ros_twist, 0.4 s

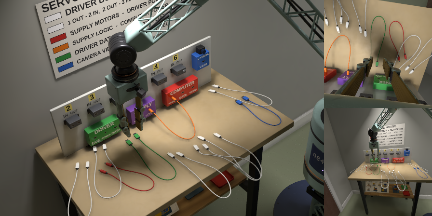R 756 -401 124, 0 -4 -100, 100 0 0, 42. Base. Camera 1314 684 1198, -41 -65 -64, -81 59 -8

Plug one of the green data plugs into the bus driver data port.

twist: {linear: {x: 0.004, y: -0.096, z: -0.058}, angular: {x: -0.01, y: 0.00, z: 0.00}}
gripper: {position: 0.042}
cmd_vel: {linear: {x: 0.000, y: 0.000}, angular: {z: 0.000}}
